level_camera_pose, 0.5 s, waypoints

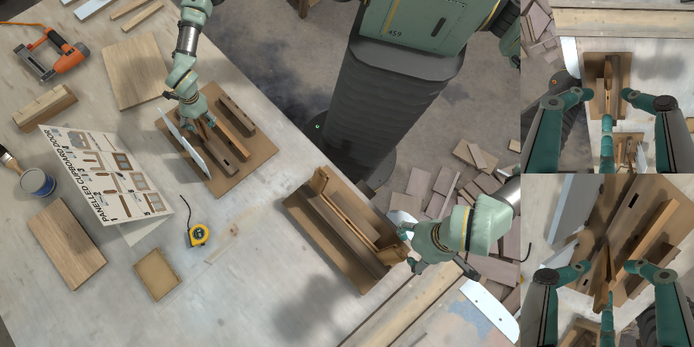R -249 991 551, 0 100 0, 77 0 64, 55, tips 0 -35 147, 31 18 147, -30 18 146. L 335 811 99, 0 100 0, -35 0 -94, 46, tips 0 31 147, 26 -15 146, -27 -16 146. Base. Camera 1157, -4 94 34, 100 4 0
R438748388500600500577500564055t500500500i500500500m500500500 L584703275500600500465500406046t500500500i500500500m500500500 B500500500

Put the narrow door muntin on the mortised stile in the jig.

R438750388499600500577500564047t500505500i496497500m504498500
